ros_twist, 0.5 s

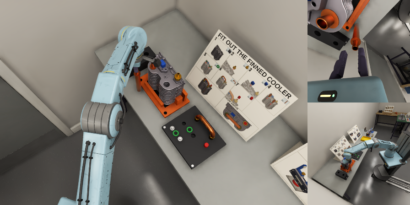R 738 97 211, 0 0 -100, -97 -23 0, 29. Base. Camera 233 -139 1081, 40 12 -91, 30 -95 0

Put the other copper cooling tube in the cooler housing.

twist: {linear: {x: 0.001, y: 0.001, z: -0.058}, angular: {x: 0.00, y: 0.00, z: 0.00}}
gripper: {position: 0.029}
cmd_vel: {linear: {x: 0.000, y: 0.000}, angular: {z: 0.000}}
